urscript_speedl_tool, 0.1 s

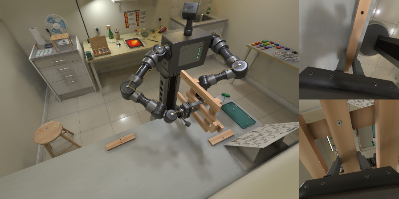R 303 668 572, 92 -1 40, 1 100 0, 47. L 396 936 806, 0 100 0, -40 0 92, 19. Base. Camera 975, -1 73 69, 100 2 0

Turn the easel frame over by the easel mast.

speedl(in_tool([0.000, 0.000, 0.000, 0.00, 0.00, 0.00]), a=5) # right
rq_move(168) # right
speedl(in_tool([0.000, 0.000, 0.000, 0.00, 0.00, 0.00]), a=5) # left
rq_move(122) # left
set_base([0.000, 0.000, 0.00])
